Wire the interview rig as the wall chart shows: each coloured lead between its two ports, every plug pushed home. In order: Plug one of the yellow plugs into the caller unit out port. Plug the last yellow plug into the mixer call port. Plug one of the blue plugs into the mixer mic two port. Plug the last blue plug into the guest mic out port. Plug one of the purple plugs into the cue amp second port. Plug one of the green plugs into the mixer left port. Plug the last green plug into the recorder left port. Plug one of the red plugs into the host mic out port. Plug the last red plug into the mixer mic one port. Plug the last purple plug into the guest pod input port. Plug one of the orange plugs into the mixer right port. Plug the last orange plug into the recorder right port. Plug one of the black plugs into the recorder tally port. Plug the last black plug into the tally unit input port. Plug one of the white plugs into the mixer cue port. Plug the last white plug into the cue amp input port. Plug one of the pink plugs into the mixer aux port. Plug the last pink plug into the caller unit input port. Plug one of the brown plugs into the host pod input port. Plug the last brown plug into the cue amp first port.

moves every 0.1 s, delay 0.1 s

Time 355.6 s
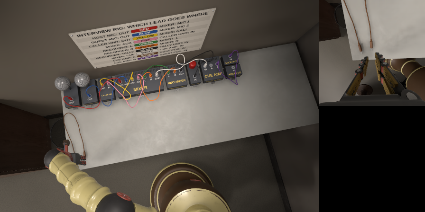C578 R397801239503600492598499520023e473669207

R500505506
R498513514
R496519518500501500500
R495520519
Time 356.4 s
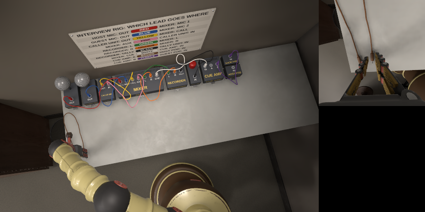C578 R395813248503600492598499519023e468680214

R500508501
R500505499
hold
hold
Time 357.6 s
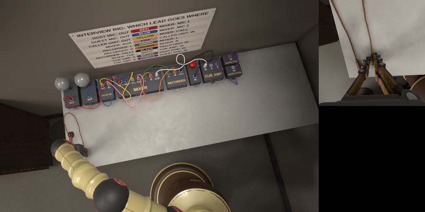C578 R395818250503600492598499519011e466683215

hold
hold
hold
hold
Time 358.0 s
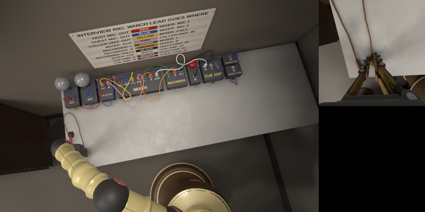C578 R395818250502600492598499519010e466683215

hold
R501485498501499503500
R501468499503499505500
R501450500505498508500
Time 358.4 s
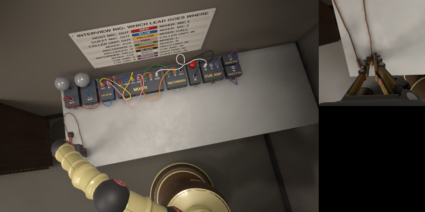C578 R394815250500600493598502520010e467681215

R505446499506498508500
R520453503506499507500
R537467506505500504500
R550480509504501503500
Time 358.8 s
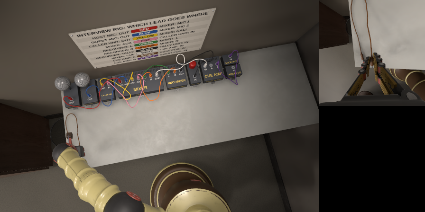C578 R402794251487599502597512522010e484660208

R555488509503502501500
R557493508503503500500
R557495508504504500500
R556496509504504500500
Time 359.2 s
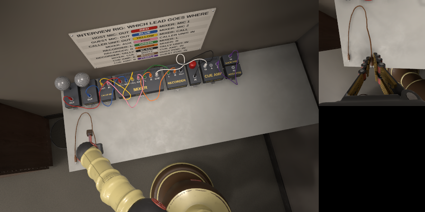C578 R423790256485599507597513519010e496652206

R556496509504504500500
R556496509504504500500
R557497508504505501500
R556496509504506501500
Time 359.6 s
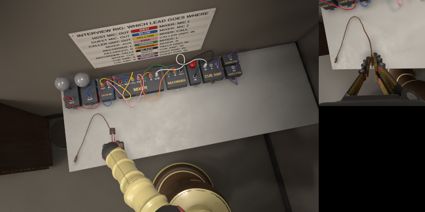C578 R450789261483598514598515514010e514643203

R556496510504507501500e525489496
R556496510505508501500
R557496509506509502500
R557497509506510503500
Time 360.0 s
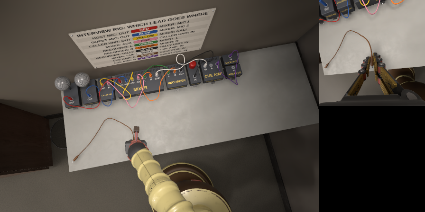C578 R471788265482596521598517505010e523639201

R556497509507511503500
R550498509507510502500
R544497508507509502500
R541496508507508502500
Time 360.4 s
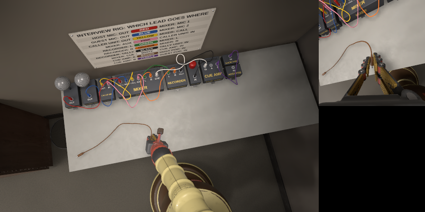C578 R493788269481592534597523493010e534637196

R538497508507507501500
R536497508506507501500
R535497509506507500500
R536497509506507500500
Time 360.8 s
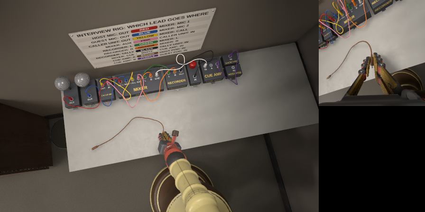C578 R507787272482588544595527485010e540637192

R541497508506509500500
R546497508507511500500
R551498509507512500500
R556498510507513499500
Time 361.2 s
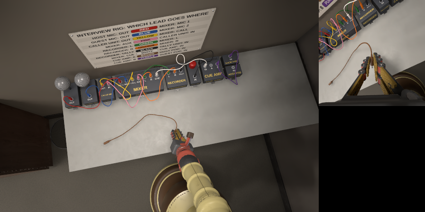C578 R524786276487583554592530476010e544637190

R559497511508513498500
R560496512508513498500
R560496512507512497500
R559496512507511496500
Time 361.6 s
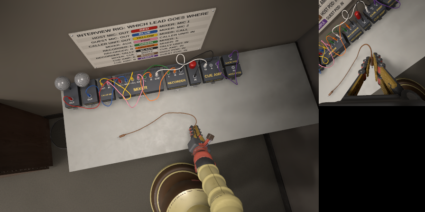C578 R548786281497577563587533464010e549638191

R559496512507510495500
R559497511507508494500
R559497511507506494500
R559497512507505494500
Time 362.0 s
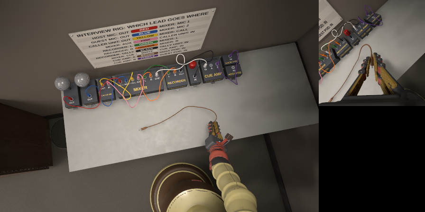C578 R572785286510570570585532457010e555641195

R557496515507504493500
R556495519507502493500
R553495524508499492500
R550497527508498492500
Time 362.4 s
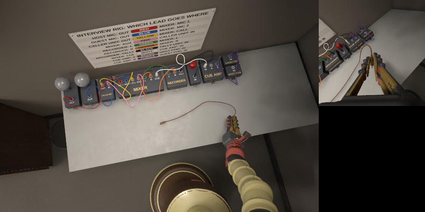C578 R596784294517562577586529458010e564645202

R544497534509495492500
R537496542509492492500
R526496548510490492500
R515495552511488491500
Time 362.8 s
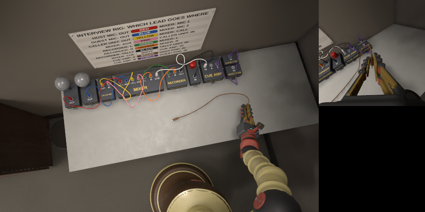C578 R613783310516549586592523470010e577653213

R506497555511486491500
R502499557511486492500
R500502557512486492500
R498505556512487493500
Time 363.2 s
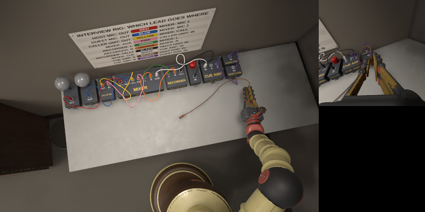C578 R615783334503534594599515492010e586665226

R495508553512488493500
R492510551512489494500
R490512548512490495500
R490515543511492496500
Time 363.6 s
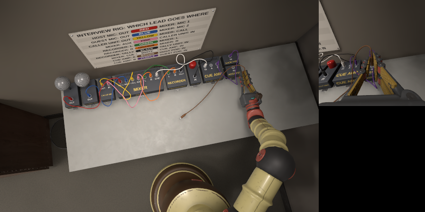C578 R613787357488517598599506511010e593682241

R491518534509494497500
R493521522506497498500
R495520512
R497516506
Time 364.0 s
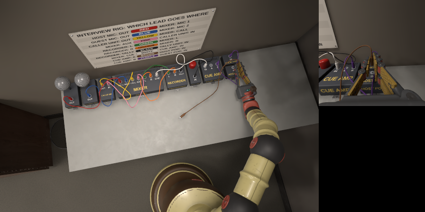C578 R610795370481507598598501519010e596700252

R499509503
R499504501
Re488525481
Re488524480
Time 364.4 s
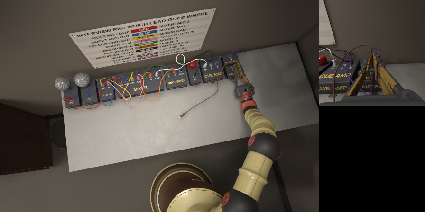C578 R610799371481507598598501519010e596706254

Re488524480
Re488524480
Re488524480
Re488524479
